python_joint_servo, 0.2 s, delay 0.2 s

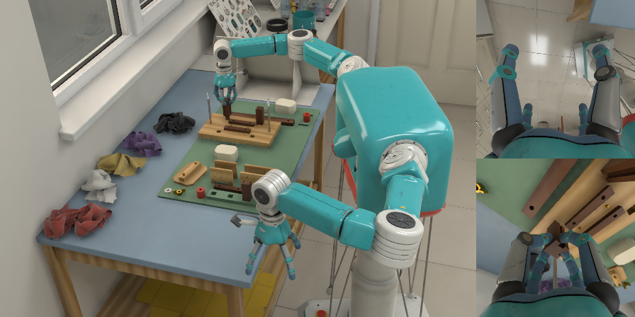R joints 54 80 -52 67 91 -87 -67, 477 -589 117, 0 1 -100, 41 91 1, 16, tips 0 -15 122, 14 0 122, 0 14 122, -17 0 122. L joints 66 92 -53 117 -77 92 -18, 384 397 219, 0 0 -100, 51 -86 0, 126, tips 0 73 123, 73 0 123, 0 -73 123, -73 0 123. Torso joints 407. Base. Camera 460 1419 1224, -1 -82 -57, -100 5 -6
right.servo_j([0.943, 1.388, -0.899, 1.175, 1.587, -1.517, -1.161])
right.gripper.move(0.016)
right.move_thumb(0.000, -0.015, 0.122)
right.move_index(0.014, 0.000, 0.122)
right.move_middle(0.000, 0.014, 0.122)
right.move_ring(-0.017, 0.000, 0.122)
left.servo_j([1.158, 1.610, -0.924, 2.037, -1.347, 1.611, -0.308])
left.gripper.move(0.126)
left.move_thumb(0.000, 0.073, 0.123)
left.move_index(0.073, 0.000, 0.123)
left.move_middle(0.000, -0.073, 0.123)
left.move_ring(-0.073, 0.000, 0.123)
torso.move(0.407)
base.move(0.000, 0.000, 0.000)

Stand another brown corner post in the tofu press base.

right.servo_j([0.923, 1.388, -0.890, 1.164, 1.604, -1.499, -1.179])
right.gripper.move(0.001)
right.move_thumb(-0.001, -0.001, 0.114)
right.move_index(0.001, -0.007, 0.115)
right.move_middle(-0.005, 0.008, 0.119)
right.move_ring(0.004, -0.006, 0.111)
base.move(0.000, 0.000, -0.001)
